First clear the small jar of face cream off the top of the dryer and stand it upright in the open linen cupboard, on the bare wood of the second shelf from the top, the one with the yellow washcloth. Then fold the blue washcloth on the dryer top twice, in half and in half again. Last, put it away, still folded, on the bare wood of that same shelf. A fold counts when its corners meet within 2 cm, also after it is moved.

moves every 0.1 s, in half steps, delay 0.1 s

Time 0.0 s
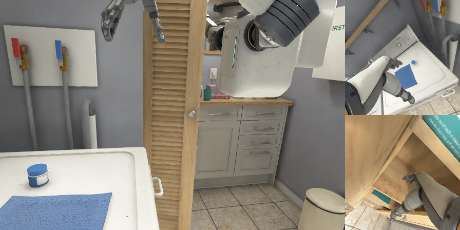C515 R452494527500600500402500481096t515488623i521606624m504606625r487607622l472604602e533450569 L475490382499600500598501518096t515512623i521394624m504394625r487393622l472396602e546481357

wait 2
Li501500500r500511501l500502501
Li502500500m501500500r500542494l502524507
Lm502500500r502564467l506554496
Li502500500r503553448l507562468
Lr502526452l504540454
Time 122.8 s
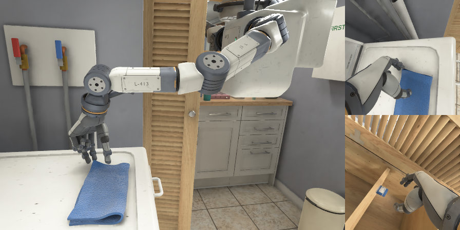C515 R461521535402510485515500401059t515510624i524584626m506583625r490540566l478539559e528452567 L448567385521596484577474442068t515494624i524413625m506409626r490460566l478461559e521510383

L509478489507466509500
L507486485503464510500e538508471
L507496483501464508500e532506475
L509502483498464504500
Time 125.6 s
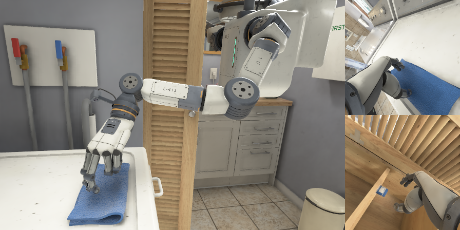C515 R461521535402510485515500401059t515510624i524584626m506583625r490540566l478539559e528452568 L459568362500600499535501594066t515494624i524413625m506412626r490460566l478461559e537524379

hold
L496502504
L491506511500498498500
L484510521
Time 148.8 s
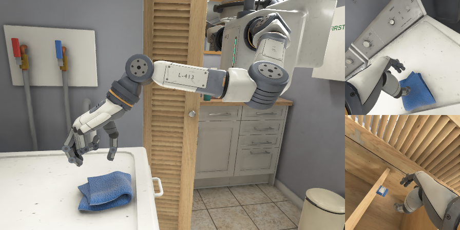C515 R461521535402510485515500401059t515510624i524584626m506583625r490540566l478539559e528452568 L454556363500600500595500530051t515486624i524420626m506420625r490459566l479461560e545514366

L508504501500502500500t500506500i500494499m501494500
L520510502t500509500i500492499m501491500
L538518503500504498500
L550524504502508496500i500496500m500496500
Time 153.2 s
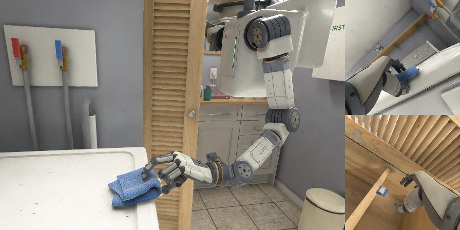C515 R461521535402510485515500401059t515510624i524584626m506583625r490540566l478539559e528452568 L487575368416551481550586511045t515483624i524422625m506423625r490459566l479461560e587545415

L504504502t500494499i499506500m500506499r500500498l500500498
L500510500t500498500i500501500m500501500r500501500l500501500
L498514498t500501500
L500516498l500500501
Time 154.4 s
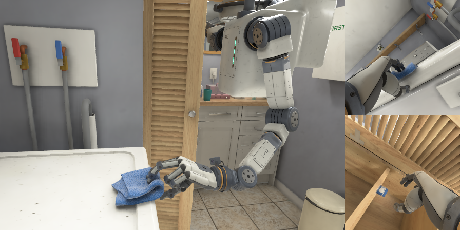C515 R461521535402510485515500401059t515510624i524584626m506583625r490540566l478539559e528452568 L490578368416551481549586511045t515482624i524422626m507422626r490460566l479461560e587545416

L502506500
Lm499505499
Lt500495500i499502500m500507499
L500506500500500500500i500501500m500506500
L500508500498498504500i499500500m500501500
L500508500499498508500t500496500i500501500
L498506500499500510500t500497500i500501500m500500499
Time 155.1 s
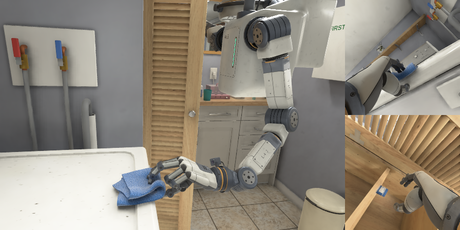C515 R461521535402510485515500401059t515510624i524584626m506583625r490540566l478539559e528452568 L490578368414548480547588510040t515478624i524422625m506423626r490460566l479461560e585546417

L498504498499500510500t500497500i500501500
L498502498499500508500t500497500m500501500
L498498500t500497500m500501500
L498496500t500497500
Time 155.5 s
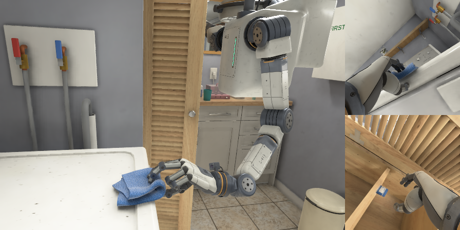C515 R461521535402510485515500401059t515510624i524584626m506583625r490540566l478539559e528452568 L490578368411542480540591509038t515475624i524422625m506422625r490460566l479461560e582546416

L500494500t500497500
L500494500t500497500
L498492500t500497500
L498490500t500497500
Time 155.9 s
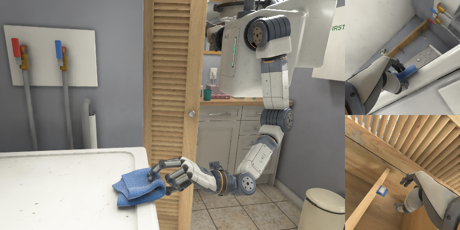C515 R461521535402510485515500401059t515510624i524584626m506583625r490540566l478539559e528452568 L490577368411542480540591509034t515471624i524422625m506423625r490460566l479461560e583546417

L498490500
L500490500t500498500
L500492500t500498500
L500494500t500500499i500502500m500502500
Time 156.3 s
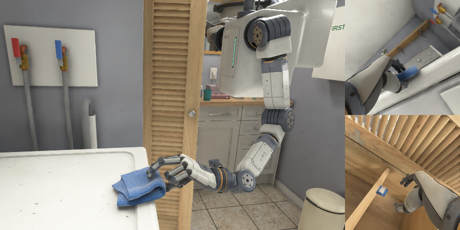C515 R461521535402510485515500401059t515510624i524584626m506583625r490540566l478539559e528452568 L490575368411542480541591509030t516468624i524423625m506423625r490460566l479461560e584546417

Lt500495498i500505499m500504499r500499499l500500499
L500498500t501490496i500507499m500507498r500500497l501500497
Lt501489496i499507499m500506498
Lt501492498r500500497
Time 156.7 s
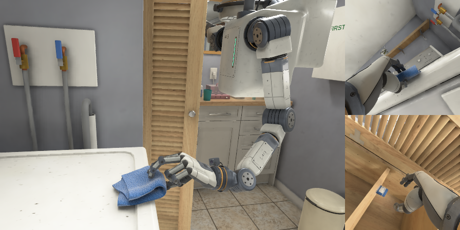C515 R461521535402510485515500401059t515510624i524584626m506583625r490540566l478539559e528452568 L489574368411542480541591509019t516462622i524428625m506428624r491460564l479461558e584546417

Lt500495499m500503500r500500497l501500497
hold
Lt500495499i500503500m500504500r500500497
Li500504499m500504499r499500497l500500498
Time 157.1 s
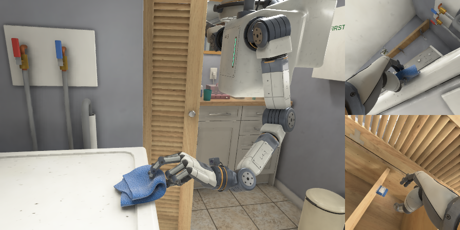C515 R461521535402510485515500401059t515510624i524584626m506583625r490540566l478539559e528452568 L489574368411542480541591509015t516459621i523430625m506430624r491460561l480461555e584546417

L500498500t501494499m500504499l500500498
L498492500500500496500t501494498i500504499m500505499r499499498
L496484498501500492500l500499498
L496472498503500486500t501494498i500504500r500499499
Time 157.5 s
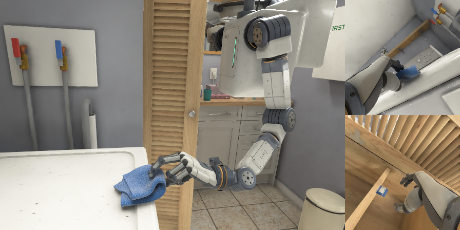C515 R461521535402510485515500401059t515510624i524584626m506583625r490540566l478539559e528452568 L489573368412543480542590509013t516458622i523431624m506430625r490460558l479461553e585546417

L494462496504500480500r500499499
L488454497506500475500r500499499l500499499
L482452497506500475500t500492497i500504499m500505498
L476452496506500475500r500498499
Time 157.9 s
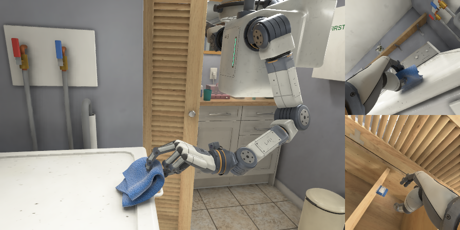C515 R461521535402510485515500401059t515510624i524584626m506583625r490540566l478539559e528452568 L488566367419556482554583512013t516459622i523432625m506432624r490459557l479460551e594542411

L471454494506500473500i499504499l500499500
L469458494506500473500m499504499
L465460493504500476500
L461464493504500476500
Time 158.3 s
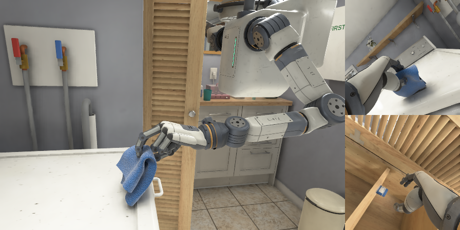C515 R461521535402510485515500401059t515510624i524584626m506583625r490540566l478539559e528452568 L482556367431571485569571515012t516459623i523433624m506433624r490457556l478458551e598530385

L459466491504500476500e433396389
L459470491504498476500e425400414
L455470488504498476500e425418440
L455474486504498476500e433444463
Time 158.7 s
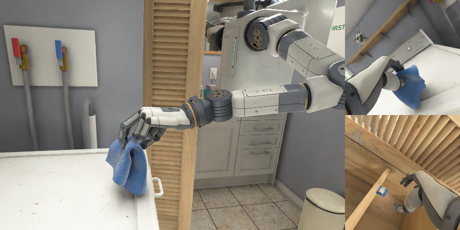C515 R461521535402510485515500401059t515510624i524584626m506583625r490540566l478539559e528452568 L474550366445583488581556518011t516459623i523433624m506433624r490457556l478458551e585509361

L457478487504500478500e444474482
L461482491505500482500e451494494
L468486497505500488500e462502499
L476490498503500492500
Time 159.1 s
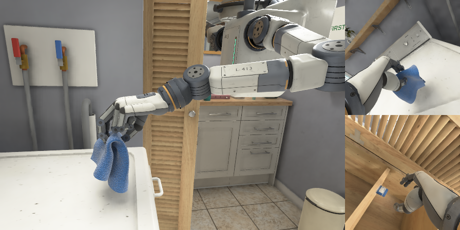C515 R461521535402510485515500401059t515510624i524584626m506583625r490540566l478539559e528452568 L466546363460591490589542520011t516459623i523433624m506433624r490457556l478458551e572502356

L486494499502502496500
hold
L498498500500500500500
hold
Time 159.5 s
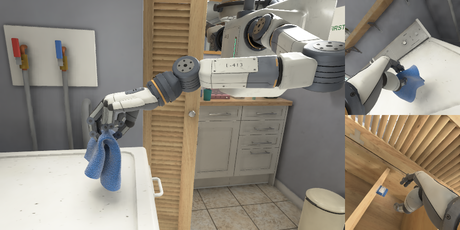C515 R461521535402510485515500401059t515510624i524584626m506583625r490540566l478539559e528452568 L462544363463593492591537520011t516459622i523433624m506433624r490457556l478458551e568502356

L500500500
hold
hold
hold
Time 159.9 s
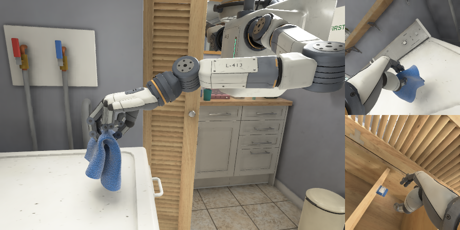C515 R461521535402510485515500401059t515510624i524584626m506583625r490540566l478539559e528452568 L462544363463593492590537520011t516459622i523433624m506433624r490457556l478458551e568502356

hold
hold
hold
hold
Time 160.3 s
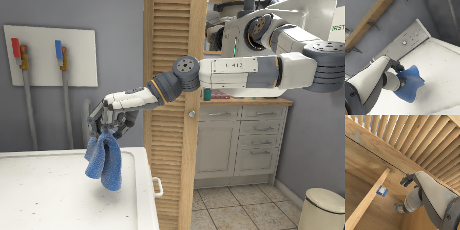C515 R461521535402510485515500401059t515510624i524584626m506583625r490540566l478539559e528452568 L462544363463593492590538520011t516459622i523433624m506433624r490457556l478458551e568502356

hold
hold
hold
hold
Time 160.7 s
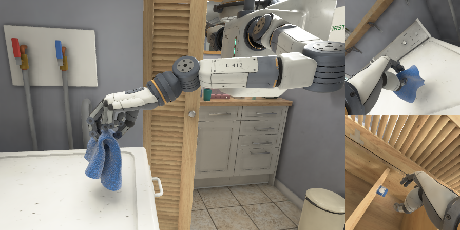C515 R461521535402510485515500401059t515510624i524584626m506583625r490540566l478539559e528452568 L462544363463593492590538520011t516459622i523433624m506433624r490457556l478458551e568502356

hold
L498504500498500502500
L494510500499500508500
L490518499497500516500
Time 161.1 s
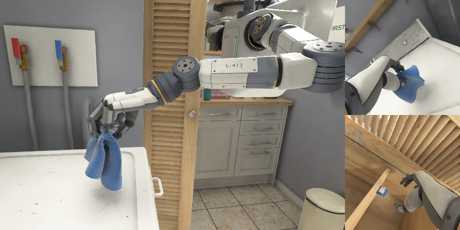C515 R461521535402510485515500401059t515510624i524584626m506583625r490540566l478539559e528452568 L462545363463592491590538520011t516459622i523433624m506433624r490457556l478458551e568503357

L486524497496500520500
L488526499496500520500
L494528498497500516500
L506526502498500506500
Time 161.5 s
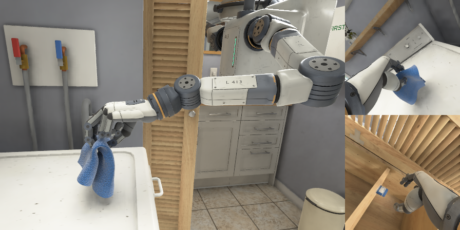C515 R461521535402510485515500401059t515510624i524584626m506583625r490540566l478539559e528452568 L459550362449586489583552519011t516458622i523433625m506433624r490457556l478458551e571513361

L514524503500500498500
L516520503501500492500
L516518503503500486500
L514512503504500478500
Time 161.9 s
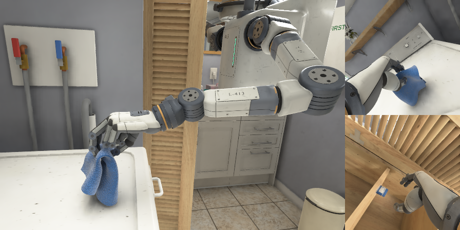C515 R461521535402510485515500401059t515510624i524584626m506583625r490540566l478539559e528452568 L461554362450586489584551519011t516458622i523433625m506433624r490457556l478458551e572514362

L512510503506500471500
L512508501507500465500
L510508499509500463500
L508506499509500461500
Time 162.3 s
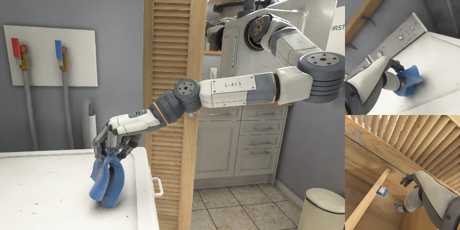C515 R461521535402510485515500401059t515510624i524584626m506583625r490540566l478539559e528452568 L465557363469595493592532521011t516458622i523433624m506433624r490457556l478458551e568507358

L506504502509500461500
L504502504509500463500
L502504502509500463500
L502504502509500463500
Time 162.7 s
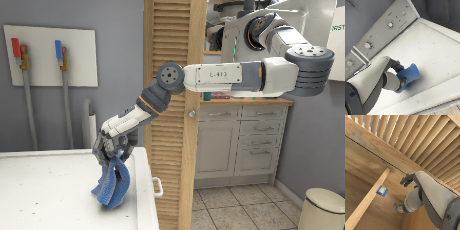C515 R461521535402510485515500401059t515510624i524584626m506583625r490540566l478539559e528452568 L467559363497600499597503522010t516458622i523433624m506433624r490457556l478458551e560505358

L502504502507500463500
L504506500507500463500
L504506500507500465500
L506510502508500469500
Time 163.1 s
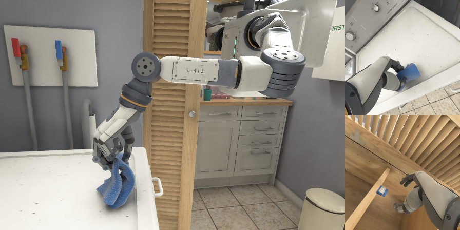C515 R461521535402510485515500401059t515510624i524584626m506583625r490540566l478539559e528452568 L469560364524597505594475521010t516458622i523434624m506433624r490457556l478458551e548506362

L508514503506500475500
L510518501503500482500
L510520501501500488500
L510522501501500492500
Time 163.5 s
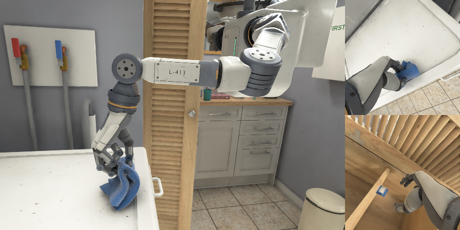C515 R461521535402510485515500401059t515510624i524584626m506583625r490540566l478539559e528452568 L471562364543590510588456519009t516457622i523434624m506433624r490457556l478458551e540507365

L508522501
L504516500
L502510500
hold
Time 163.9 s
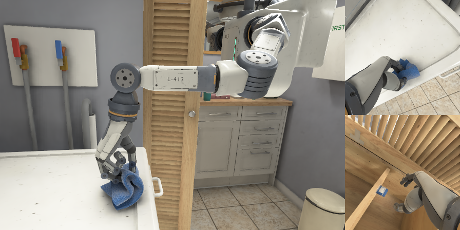C515 R461521535402510485515500401059t515510624i524584626m506583625r490540566l478539559e528452568 L473566365546588510586453519009t516457622i523434624m506433624r490457556l478458551e539508366

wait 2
Lt500496499i500501500m500502500
Lt500509502i501495501m500496501r500501502l500500502
Lt499523502i501489501m501490501r500502507l501502503
Lt499527502i501488501m501488501r500502506l501503507
